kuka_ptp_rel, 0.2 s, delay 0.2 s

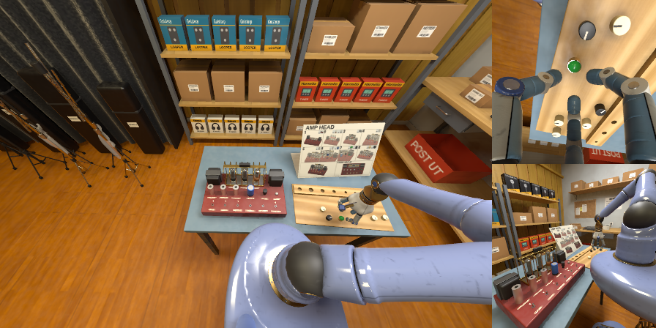R joints 101 51 61 123 -65 49 17, 291 -303 83, 0 0 -100, 96 -26 0, 35, tips 0 -25 146, 22 13 146, -22 13 147. Torso joints 598. Base. Head 0 52. Camera 15 151 795, 61 0 -79, 0 -100 0

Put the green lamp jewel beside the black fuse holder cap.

PTP_REL {A1 -1.35, A2 1.09, A3 -2.04, A4 -0.22, A5 -1.66, A6 -1.22, A7 1.04}
